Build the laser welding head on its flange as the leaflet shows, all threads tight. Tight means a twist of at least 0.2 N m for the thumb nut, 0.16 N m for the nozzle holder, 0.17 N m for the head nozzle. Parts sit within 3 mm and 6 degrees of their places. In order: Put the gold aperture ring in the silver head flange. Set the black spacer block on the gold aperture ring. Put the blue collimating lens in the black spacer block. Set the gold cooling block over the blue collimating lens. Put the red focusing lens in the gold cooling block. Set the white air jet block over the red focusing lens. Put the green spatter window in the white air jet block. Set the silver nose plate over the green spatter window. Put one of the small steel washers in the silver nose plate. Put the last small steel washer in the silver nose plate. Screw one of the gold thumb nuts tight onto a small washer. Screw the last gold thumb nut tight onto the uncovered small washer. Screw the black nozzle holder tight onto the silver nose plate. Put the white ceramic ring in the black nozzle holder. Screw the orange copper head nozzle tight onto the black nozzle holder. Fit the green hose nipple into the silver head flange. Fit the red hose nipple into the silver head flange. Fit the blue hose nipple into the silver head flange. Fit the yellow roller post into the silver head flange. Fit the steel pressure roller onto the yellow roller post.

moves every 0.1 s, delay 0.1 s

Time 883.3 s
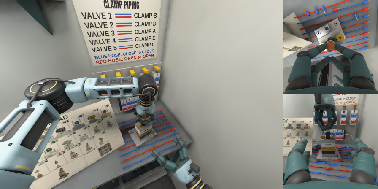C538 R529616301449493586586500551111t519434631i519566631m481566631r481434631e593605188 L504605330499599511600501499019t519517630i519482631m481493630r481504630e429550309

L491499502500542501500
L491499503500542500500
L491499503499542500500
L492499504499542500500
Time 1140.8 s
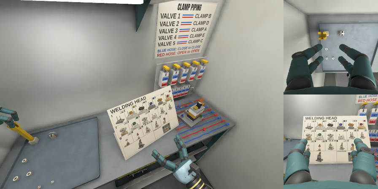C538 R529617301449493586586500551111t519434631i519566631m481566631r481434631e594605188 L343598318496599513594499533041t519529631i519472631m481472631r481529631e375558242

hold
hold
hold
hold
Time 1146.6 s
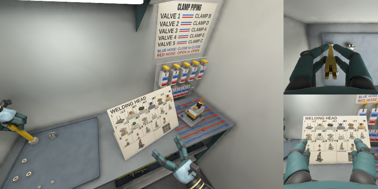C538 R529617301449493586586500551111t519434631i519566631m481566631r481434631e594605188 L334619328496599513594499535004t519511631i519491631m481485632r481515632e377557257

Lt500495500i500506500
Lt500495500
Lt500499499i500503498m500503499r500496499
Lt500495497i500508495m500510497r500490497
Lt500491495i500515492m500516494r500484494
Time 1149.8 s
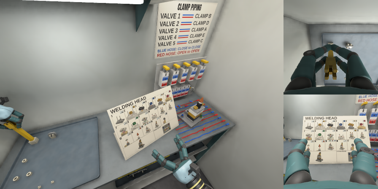C538 R530617301449493586586500551111t519434631i519566631m481566631r481434631e594605188 L334613328496599513594499535000t519506630i519495630m481487631r481513631e377557257

L502489498
L502489498
L503489497
L504489497
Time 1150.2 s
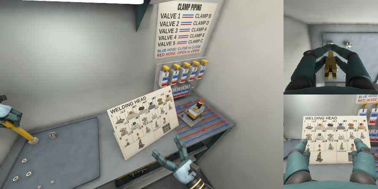C538 R529617301449493586586500551111t519434631i519566631m481566631r481434631e594605188 L335610328496599513594499535000t519506630i519495630m481487631r481513631e377557256

L504490496
L504491496
L504492497
L503494498
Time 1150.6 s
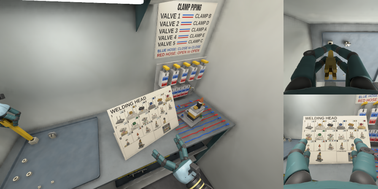C538 R529617301449493586586500551111t519434631i519566631m481566631r481434631e594605188 L335608327496599513594499535000t519506630i519495630m481487631r481513631e377557255

L502495498
hold
hold
hold
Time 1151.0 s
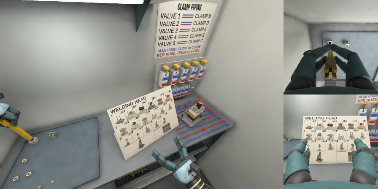C538 R529617301449493586586500551111t519434631i519566631m481566631r481434631e594605188 L336607327496599513594499535000t519506630i519495630m481487631r481513631e376557254

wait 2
L504497497
L506495495
L509493491
L512491489500499500500
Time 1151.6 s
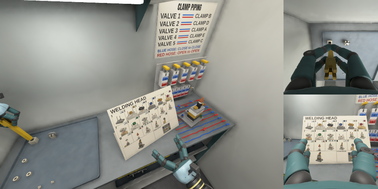C538 R530617301449493586586500551111t519434631i519566631m481566631r481434631e594605188 L337606325496599513594499535000t519506630i519495630m481487631r481513631e376557252

L516490485e498506480
L520489483
L525488481500499500500
L529487481
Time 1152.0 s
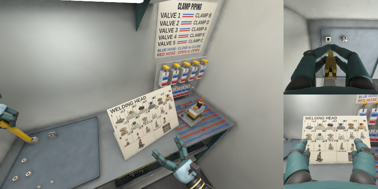C538 R529616301449493586586500551111t519434631i519566631m481566631r481434631e594605188 L342602321496599513593499536000t519506630i519495630m481487631r481513631e375557245

L533487482500499500500e500507476
Re499497501 L536487484500499499500
L538487485500498499500e501507481
Re499496501 L540486486
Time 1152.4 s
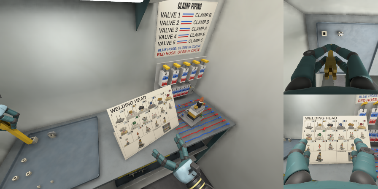C538 R529616301449493586586500551111t519434631i519566631m481566631r481434631e594605188 L352599316495599513593500537000t519506630i519495630m481487631r481513631e375559237

L540488486e502507485
L539487487499499499500
L538488486499499499500
L537488486499499499500
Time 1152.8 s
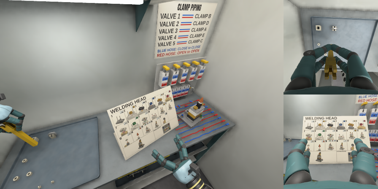C538 R529617301449493586586500551111t519434631i519566631m481566631r481434631e594605188 L366596312495599513592500539000t519506630i519495630m481487631r481513631e376561232

L537488486
L538488486500498499500
L539488486
L539488486e501496492
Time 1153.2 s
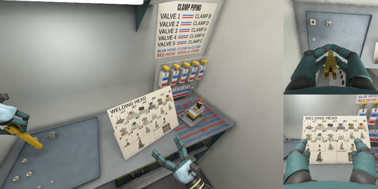C538 R529617301449493586586500551111t519434631i519566631m481566631r481434631e594605188 L375593308495599513592499540000t519506630i519495630m481487631r481513631e377562229

L539488486499499500500e501490492
L539489487499499500500
L539489488
L539490489499499499500e500488498
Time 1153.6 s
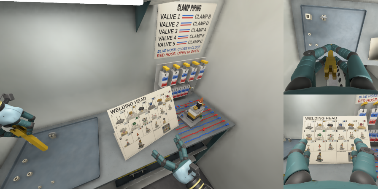C538 R529618301449493586586500551111t519434631i519566631m481566631r481434631e594606188 L389590304494599513591500541000t519506630i519495630m481487631r481513631e377560227

Re500503500 L539491492500498499500
L539492495e498490508
L540493498
L541493500499499499500
